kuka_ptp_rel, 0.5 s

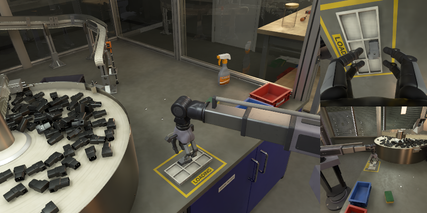R joints -65 118 118 0 -90 26, 352 648 61, 0 0 -100, 77 63 0, 46, tips 18 -31 147, 18 30 147, -18 31 147, -18 -31 147. Torso joints 677. Camera -461 624 830, 84 11 -53, 8 -99 -9

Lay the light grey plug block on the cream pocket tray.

PTP_REL {A1 0.05, A2 -0.2, A3 -0.2, A4 0.03, A5 -0.01, A6 -0.04}
GRIP(46.2)
SET_torso({t1 49.6})
